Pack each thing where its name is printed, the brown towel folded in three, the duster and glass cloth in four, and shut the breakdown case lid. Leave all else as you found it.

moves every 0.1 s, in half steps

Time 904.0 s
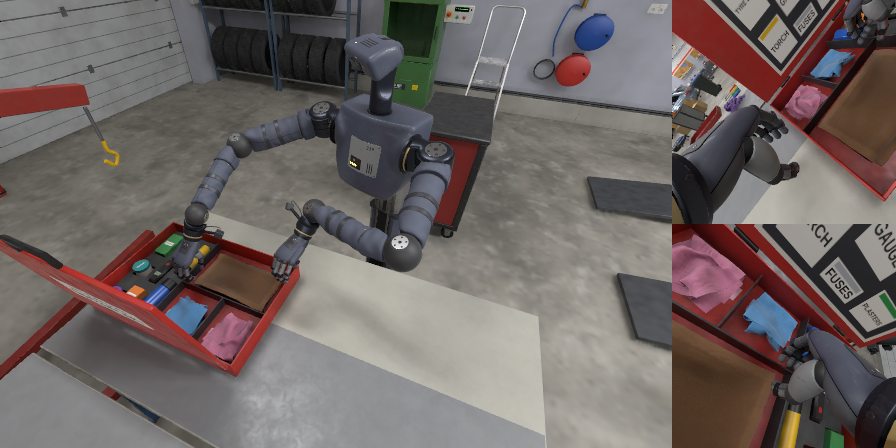C542 R377721427498599512456510411031t515524624i521570625m504570625r487570622l472572609e411644515 L464699411495599491570510571049t515485624i521421625m504421625r487421622l472418609e542642379

L581484517498500506500
L581484514499500504500t500503500i500497500m500496500r500497500l500497500
L581484514497500503500r500498500
L580484513496500505500t500503500i500497500m500497500r500497500l500497500
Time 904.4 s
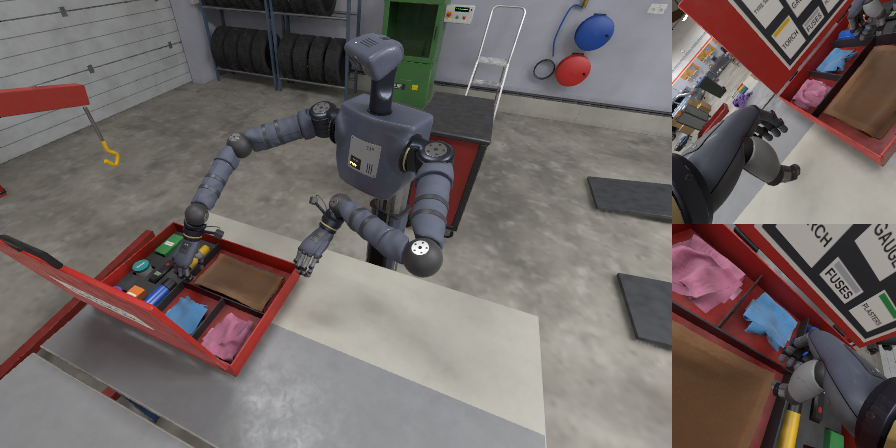C542 R377721427498599512456510411031t515524624i521570625m504570625r487570622l472572609e411643514 L482694414490599489570515570056t515489624i521418625m504417625r487417622l472415609e554642375

L570486513e542498490
L558490511499500502500e533494491
L538492507499500502500
L523496503499500502500
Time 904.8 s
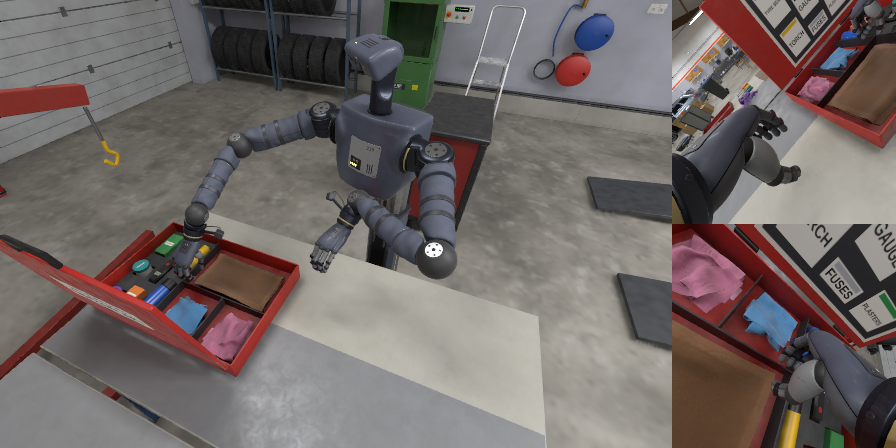C542 R377721427498599512456510411031t515524624i521570625m504570625r487570622l472572609e411644515 L493692416488598488569517570059t515490624i521416625m504416625r487415622l472413609e561642373

L512498502
hold
hold
hold
R500500503
